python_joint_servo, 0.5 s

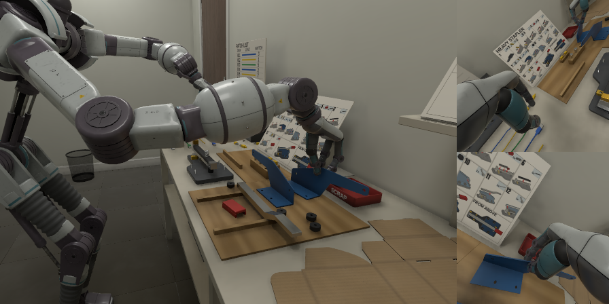R joints 73 40 -34 71 52 -65 0, 913 -409 91, 0 0 -100, 98 19 0, 0, tips 22 47 153, 38 61 153, 7 67 155. L joints 115 57 -103 127 48 -61 67, 640 150 157, 0 0 -100, -97 26 0, 13, tips 22 -35 153, 23 -82 155, 8 -54 93. Torso joints 467. Camera 534 -1143 385, 14 95 -30, 99 -14 0
right.servo_j([1.281, 0.705, -0.592, 1.235, 0.907, -1.128, 0.001])
right.gripper.move(0.000)
right.move_thumb(0.022, 0.047, 0.153)
right.move_index(0.038, 0.061, 0.153)
right.move_middle(0.007, 0.067, 0.155)
left.servo_j([2.000, 0.999, -1.799, 2.208, 0.841, -1.066, 1.164])
left.gripper.move(0.013)
left.move_thumb(0.022, -0.035, 0.153)
left.move_index(0.023, -0.082, 0.155)
left.move_middle(0.008, -0.054, 0.093)
torso.move(0.467)

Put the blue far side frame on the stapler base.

right.servo_j([1.300, 0.711, -0.587, 1.249, 0.912, -1.160, 0.007])
right.move_thumb(0.027, 0.079, 0.139)
right.move_index(0.029, 0.046, 0.145)
right.move_middle(0.007, 0.055, 0.149)
